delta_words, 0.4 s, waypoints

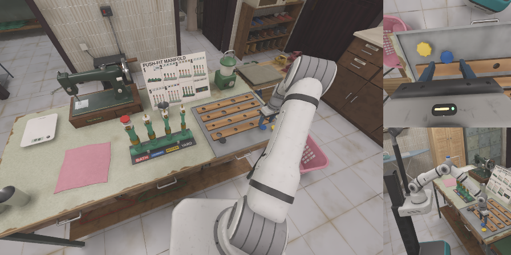R 427 736 622, -1 100 -1, -93 -1 -36, 62. Camera 805, 0 78 62, 100 0 0

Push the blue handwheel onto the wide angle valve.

R right 1 down 42 near 2 tipaway 0
